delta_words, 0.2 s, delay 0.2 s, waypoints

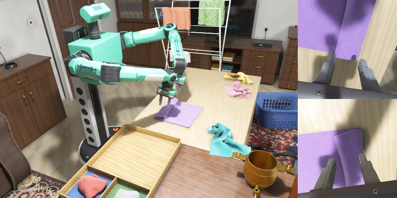R 46 787 1265, -16 98 7, -89 -17 42, 42. L 128 786 1431, -15 99 8, -89 -17 42, 42. Base. Camera 1668, -3 51 86, 100 7 0

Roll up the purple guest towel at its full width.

R left 39 up 8 away 18 tipnear 7 tipright 14 open 3 L left 39 up 7 away 17 tipnear 7 tipright 14 open 3 B500500500
